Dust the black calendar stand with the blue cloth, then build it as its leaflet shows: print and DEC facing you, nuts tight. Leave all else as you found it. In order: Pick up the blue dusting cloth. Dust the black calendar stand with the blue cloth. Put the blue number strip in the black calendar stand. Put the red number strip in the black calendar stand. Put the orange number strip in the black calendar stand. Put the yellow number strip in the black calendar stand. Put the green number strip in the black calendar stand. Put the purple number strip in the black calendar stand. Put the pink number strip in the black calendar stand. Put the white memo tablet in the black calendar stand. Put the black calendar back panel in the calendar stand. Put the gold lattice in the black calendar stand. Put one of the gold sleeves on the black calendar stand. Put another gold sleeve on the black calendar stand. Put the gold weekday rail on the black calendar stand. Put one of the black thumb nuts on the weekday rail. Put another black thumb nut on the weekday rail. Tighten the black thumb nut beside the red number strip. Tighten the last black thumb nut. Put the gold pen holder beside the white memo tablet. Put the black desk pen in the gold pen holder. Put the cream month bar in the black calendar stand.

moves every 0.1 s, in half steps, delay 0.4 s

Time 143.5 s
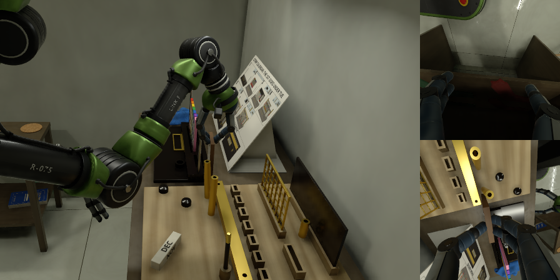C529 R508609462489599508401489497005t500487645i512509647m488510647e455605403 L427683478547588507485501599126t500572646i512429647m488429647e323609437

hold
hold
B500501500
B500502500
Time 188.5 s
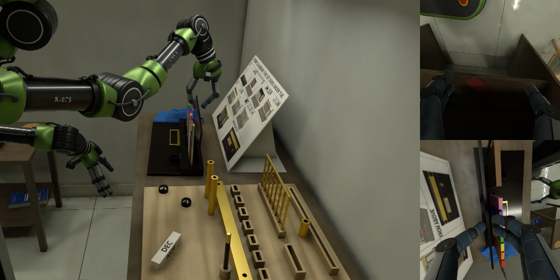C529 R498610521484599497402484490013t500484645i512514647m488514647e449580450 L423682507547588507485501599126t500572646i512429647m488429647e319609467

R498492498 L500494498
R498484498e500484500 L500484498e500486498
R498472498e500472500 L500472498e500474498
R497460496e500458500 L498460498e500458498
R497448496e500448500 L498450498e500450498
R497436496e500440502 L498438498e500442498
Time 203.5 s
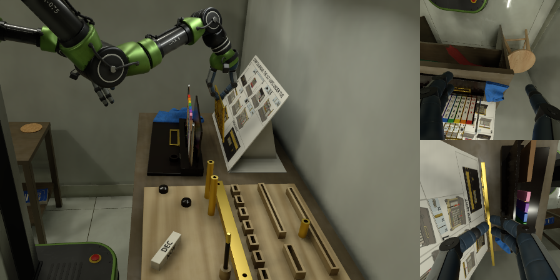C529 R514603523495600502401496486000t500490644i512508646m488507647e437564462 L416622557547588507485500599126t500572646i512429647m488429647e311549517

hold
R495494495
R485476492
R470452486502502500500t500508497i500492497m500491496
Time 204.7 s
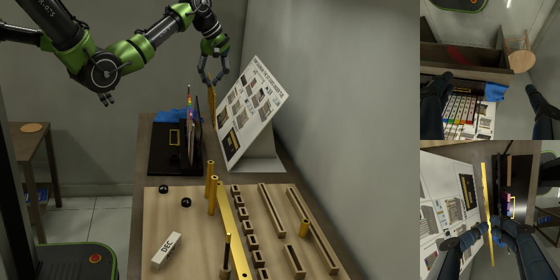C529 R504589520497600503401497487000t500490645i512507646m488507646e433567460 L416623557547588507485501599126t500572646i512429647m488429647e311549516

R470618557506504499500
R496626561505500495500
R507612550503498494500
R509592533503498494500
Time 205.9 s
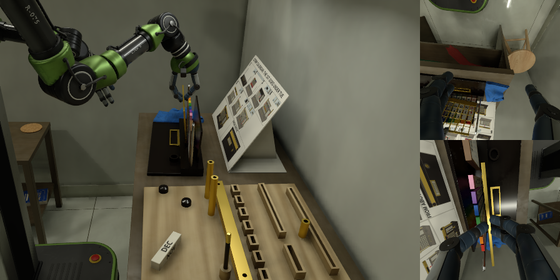C529 R484609530498600508401499490000t500490645i512507646m488507646e419574455 L416622557547588507485501599126t500572646i512429647m488429647e311549516

R500500500
hold
hold
hold
hold
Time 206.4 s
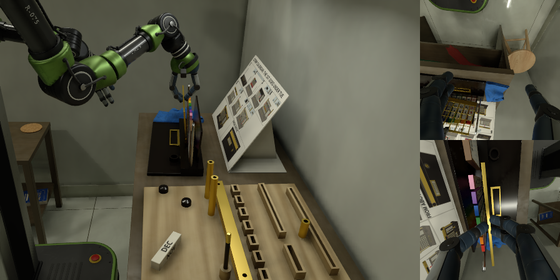C529 R484609529498600508401499490000t500490645i512507646m488507646e419574455 L416622557547588507485501599126t500572646i512429647m488429647e311549516

R500502498498500500500
R500508500498498500500
R502512500
R502512500
R502512498
R499512496
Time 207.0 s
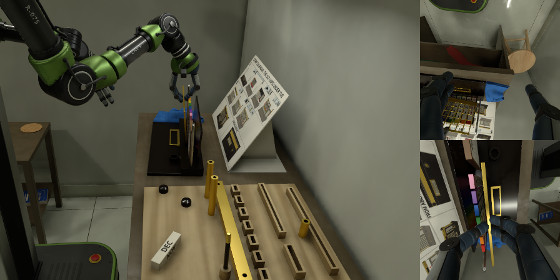C529 R484609530498600508401499490000t500490645i512507646m488507646e419574455 L416622557547588507485501599126t500572646i512429647m488429647e311549516

R499512494
R499512492
R501508490498500500500
R501506490
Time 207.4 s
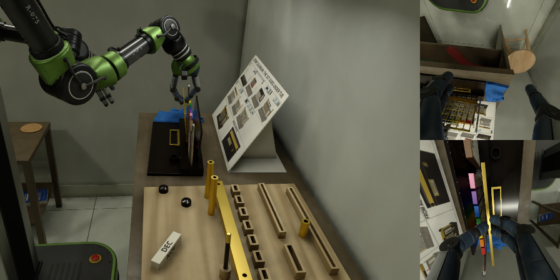C529 R485611530498600507401499489000t500490645i512507646m488507646e419574455 L416622557547588507485501599126t500572646i512429647m488429647e311549516

R501506496494500499500
R500506502492502499500
R499506508492502499500
R498506512492500499500
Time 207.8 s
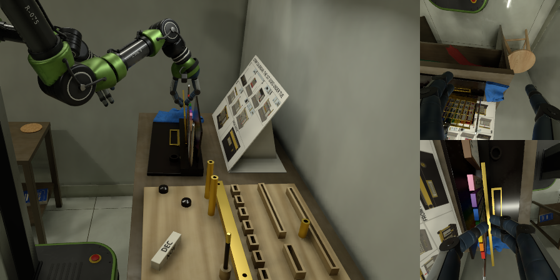C529 R485613529498600507401499489000t500490645i512507646m488507646e419574454 L416622557547588507485501599126t500572646i512429647m488429647e311549516

R498502512492500499500
R498500512492500499500
R497498508
hold
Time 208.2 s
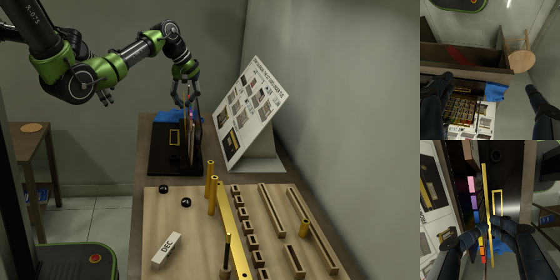C529 R485615529498600504401499490000t500490645i512507646m488507646e420574456 L416622557547588507485501599126t500572646i512429647m488429647e311549516

hold
hold
hold
Rt500504498i500496498m500496498
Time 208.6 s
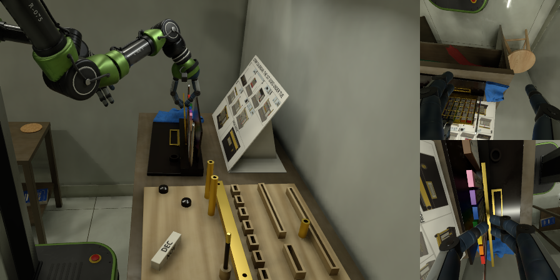C529 R485615531498600499401498490000t500490645i512507646m488507646e421572459 L416622557547588507485501599126t500572646i512429647m488429647e311549516

Rt500501500i500499500m500499500
Rt500498500i500502500m500502500
Rt500497500i500503500m500503500
Rt500497500i500504500m500503500
hold
Rt500499500i500504500m500504500
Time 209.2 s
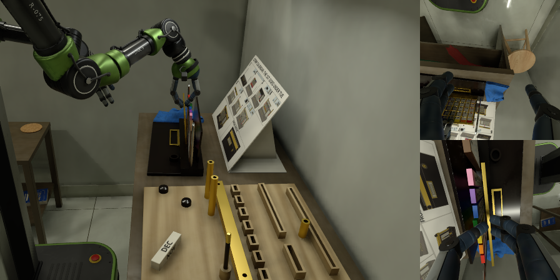C529 R485615531499600499401499490001t500489645i512508647m488507646e421572459 L416622557547588507485501599126t500572646i512429647m488429647e311549516

hold
R501486492
R502462484
R510446454500502500500m500501500
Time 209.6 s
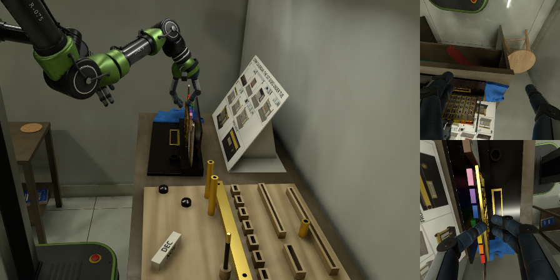C529 R485615531499600499401499490008t500486645i512512647m488511647e421572459 L416622557547588507485501599126t500572646i512429647m488429647e311549516

R520442412502504500500
R531448372
R535456346502506502500
R537462335500506502500
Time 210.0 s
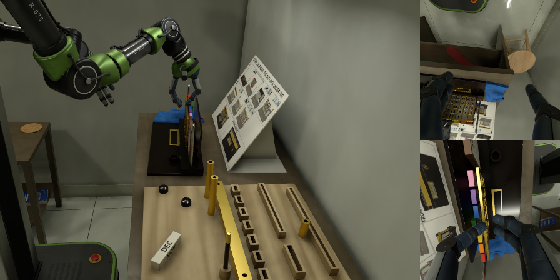C529 R485613531499600499401499490011t500485645i512514647m488513646e421572459 L416622557547588507485501599126t500572646i512429647m488429647e311549516

R539466333500508502500
R543472334500510502500
R548478336498514502500
R552494337499516504500
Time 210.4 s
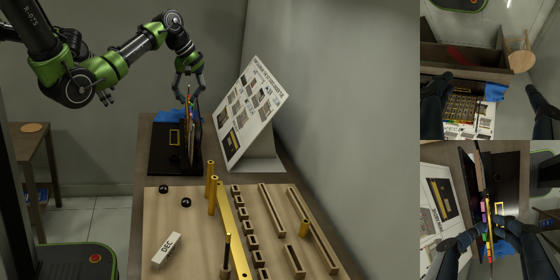C529 R490604512498600500400499492011t500485645i512514647m488514646e419577447 L416622557547588507485501599126t500572646i512429647m488429647e311549516

R554514339499516504500
R552536341498516502500
R549552346498516498500
R542560365497516496500
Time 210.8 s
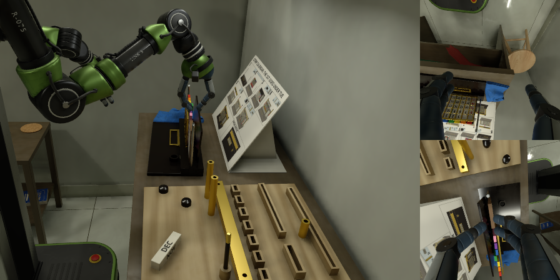C529 R496600489497600501400498497011t500485645i512514647m488514646e417579439 L416622557547588507485501599126t500572646i512429647m488429647e311549516

R532562395497512496500
R520552430498508498500
R511534462
hold
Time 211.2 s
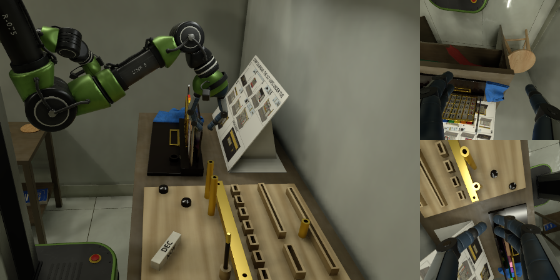C529 R504604464496600501400496506011t500485645i512514647m488514646e416580432 L416622557547588507485501599126t500572646i512429647m488429647e311549516

hold
hold
hold
R498506500t500495501i500505500m500505500
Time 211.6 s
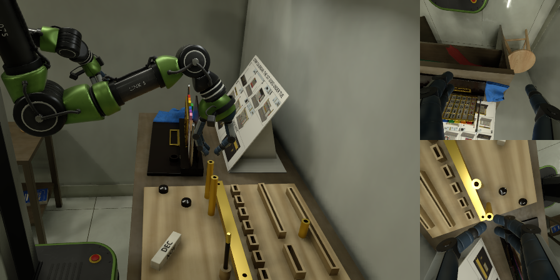C529 R509613450496600501401496511011t500485645i512514647m488514646e414581429 L416622557547588507485500599126t500572646i512429647m488429647e311549516

R498514500t500488501i500512500m500512500
R498524500500502498500
R498532500t500492500
R498538500
R498540500
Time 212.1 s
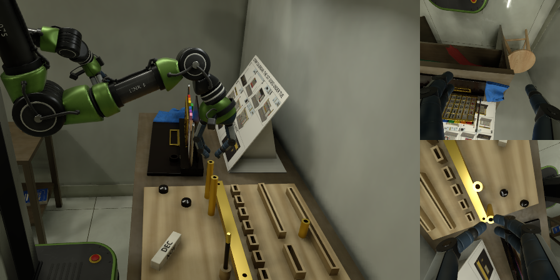C529 R509613450497600500401497511013t500485645i512515647m488515646e414581429 L416622557547588507485500599126t500572646i512429647m488429647e311549516

R498532500
hold
hold
hold
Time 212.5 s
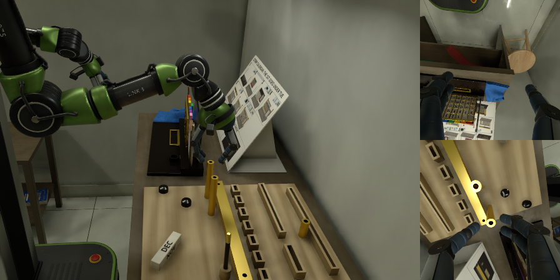C529 R509618450497600500401497512034t500474646i512525647m488525647e412581428 L416622557547588507485500599126t500572646i512429647m488429647e311549516

hold
Rt500505500i500496500m500496500
Rt500512500i500488500m500488500
Rt500512500i500488500
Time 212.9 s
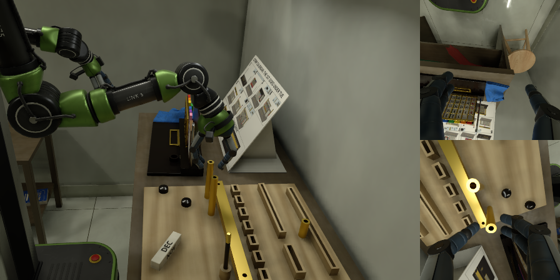C529 R509622450497600500401497512035t500473646i512526647m488526647e411581428 L416622557547588507485500599126t500572646i512429647m488429647e311549516

Rt500511500i500488500m500488500
Rt500506498i500495499m500496499
Rt500503500i500497500m500497500
Rt500506497i500496498m500496498
Rt500512495i500490496m500490496
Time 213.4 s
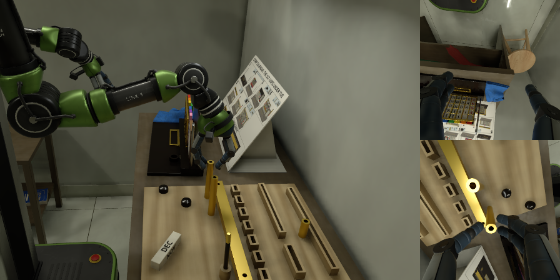C529 R509622450498600500401498512018t500482646i512518647m488518647e411581428 L416622557547588507485500599126t500572646i512429647m488429647e311549516

Rt500519490i500484493m500485493
Rt500518491
R500494498t500518491i500484493m500485494
R500472498
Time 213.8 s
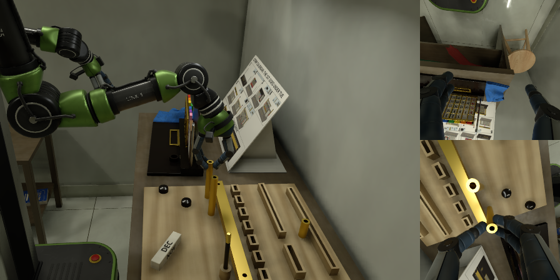C529 R509622450498600500401498512008t500488645i512513647m488513646e411581428 L416622557547588507485500599126t500572646i512429647m488429647e311549516

R499446504
R499424533
R500412569
R501406605
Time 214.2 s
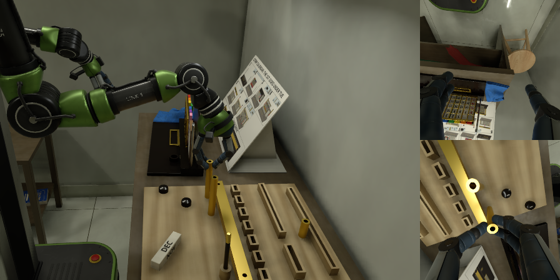C529 R509622450497600500401498512005t500489644i512512646m488512646e411581428 L416622557547588507485500599126t500572646i512429647m488429647e311549516

R500406629
R498408642
R493412648
R489416653500502500500
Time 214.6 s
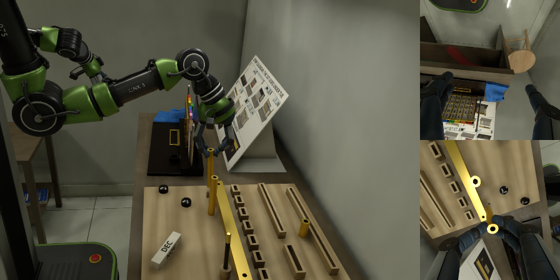C529 R509612453498600500401498512005t500489644i512512646m488511646e414580429 L416622557547588507485500599126t500572646i512429647m488429647e311549516

R484422656
R478424657500504500500
R471428656500504502500
R465436656500504502500
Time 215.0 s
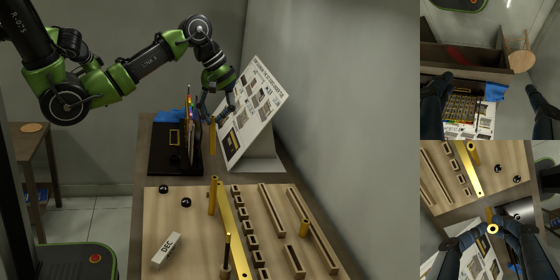C529 R509598474498600500401498512005t500489644i512511646m488511646e424577438 L416622557547588507485500599126t500572646i512429647m488429647e311549517

R460446659500504502500
R454458660
R450466663
R448472663502502500500
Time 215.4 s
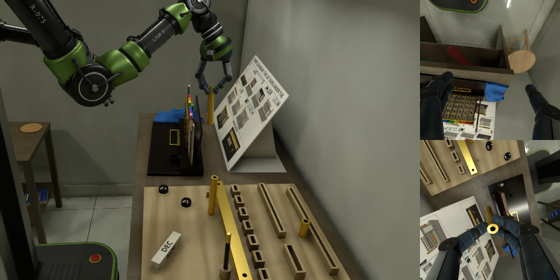C529 R506586499498600499401498514005t500489644i512511646m488511646e432571453 L416622557547588507485500599126t500572646i512429647m488429647e311549517

R448476663
R448480661
R451486654
R457498627504502499500
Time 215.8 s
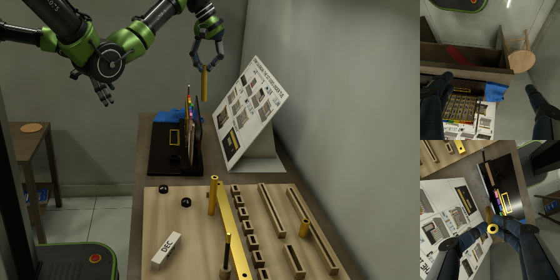C529 R500579524497600499401497516005t500490644i512511646m488512646e435562469 L416622557547588507485500599126t500572646i512429647m488429647e311549517

R467510594t500516492m500485493
R479512553
hold
hold
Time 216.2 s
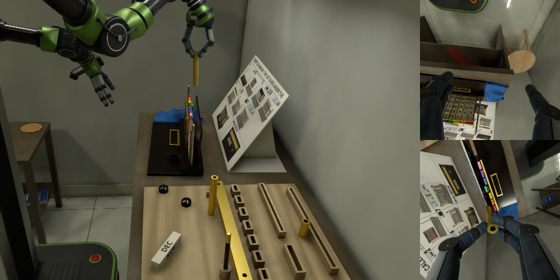C529 R492576550497600499401497516005t500490644i512511646m488512646e434550484 L416623557547588507485501599126t500572646i512429647m488429647e311549517

hold
hold
hold
R497500496
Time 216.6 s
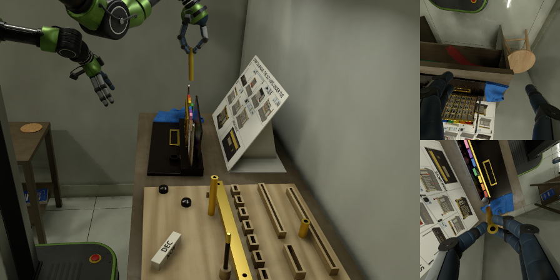C529 R488577562497600500402497517005t500489644i512511646m488511646e433543491 L416622557547588507485501599126t500572646i512429647m488429647e311549517

R495502491
R494504487
R492504485
R492504485
R492504485
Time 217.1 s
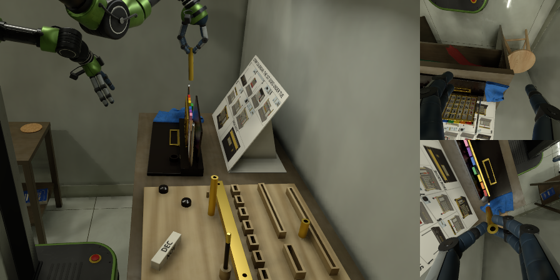C529 R488578563497600501402497517005t500489644i512511646m488511646e433543491 L416622557547588507485501599126t500572646i512429647m488429647e311549517

R492504487
R495504491
R497504494
R497504496
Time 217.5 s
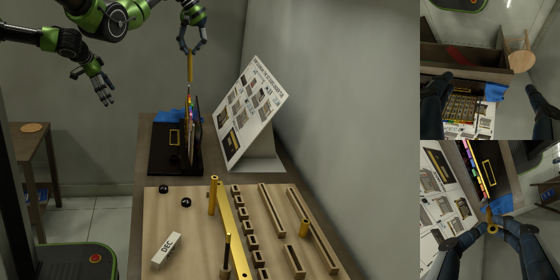C529 R487579561497600501402497517005t500489644i512511646m488511646e432545490 L416622557547588507485501599126t500572646i512429647m488429647e311549517

R498504498
R500504498t500516493i500483492
R500504498
R500502500
